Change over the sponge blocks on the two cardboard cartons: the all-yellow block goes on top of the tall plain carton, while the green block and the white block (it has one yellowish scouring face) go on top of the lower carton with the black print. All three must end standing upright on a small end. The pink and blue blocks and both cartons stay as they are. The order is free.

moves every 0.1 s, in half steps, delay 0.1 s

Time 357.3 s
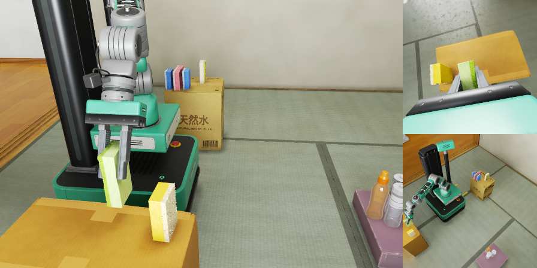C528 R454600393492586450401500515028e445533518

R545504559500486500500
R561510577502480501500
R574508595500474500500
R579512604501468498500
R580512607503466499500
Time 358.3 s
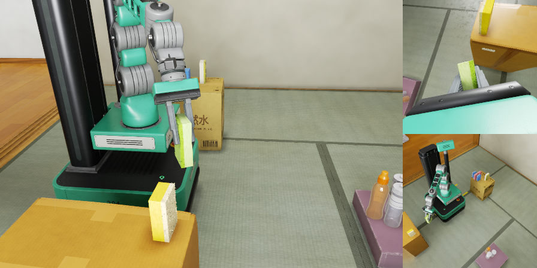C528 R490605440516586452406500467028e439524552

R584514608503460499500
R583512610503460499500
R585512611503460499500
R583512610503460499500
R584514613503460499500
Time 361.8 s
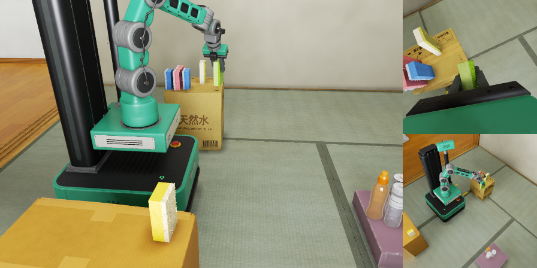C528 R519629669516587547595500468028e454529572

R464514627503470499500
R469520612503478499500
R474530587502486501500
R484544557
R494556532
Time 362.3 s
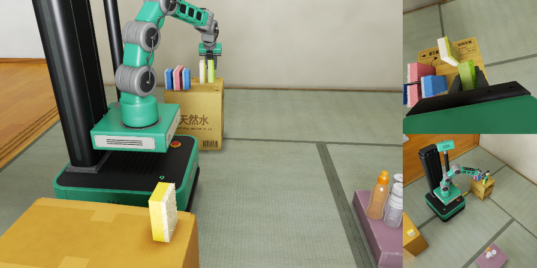C528 R510635697506587549599500488028e462537590

R500550513
R502536505
R502518501501498498500
hold
R500500500
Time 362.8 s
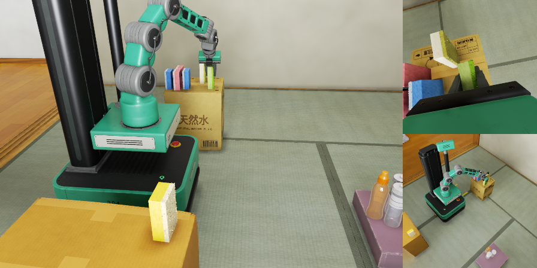C528 R510644699506587549599500489028e465542595

hold
R500500500500500500521
hold
hold
hold
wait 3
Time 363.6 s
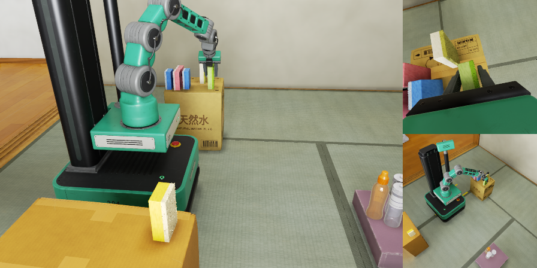C528 R510645699506587550599500489048e465542595

hold
R500496500
R500482500
R500460500
R500434500
R501416498500500500510
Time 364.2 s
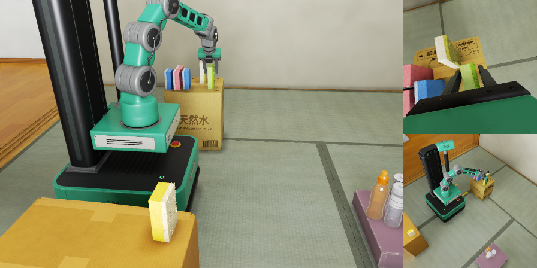C528 R510639699506587550599500489049e464541594

R499406488
R498406477499500502535
R495414460
R494428448
R494448451
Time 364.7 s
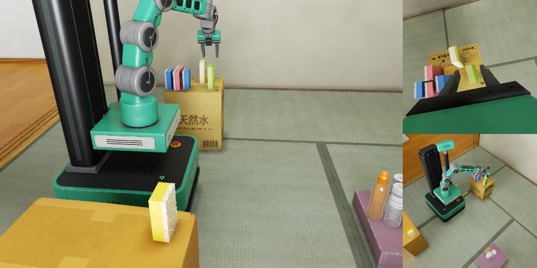C528 R509616693506586550599500489062e459534585

R495468464
R497486483
hold
R501500498
hold
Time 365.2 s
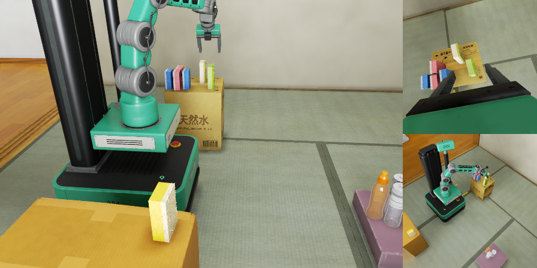C528 R509610687505587550599500489084e455530578

R500500500
hold
hold
hold
hold
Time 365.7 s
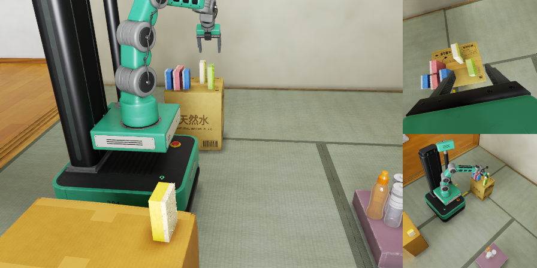C528 R509609687505587550599500489084e456530578

hold
hold
hold
hold
hold
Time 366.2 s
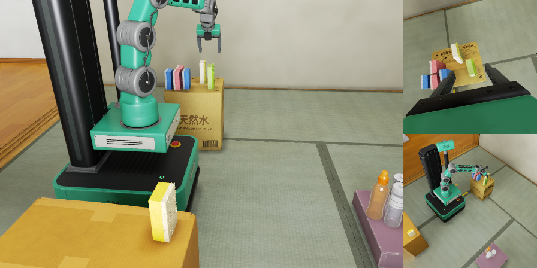C528 R509609687505587550599500489084e456530578

done
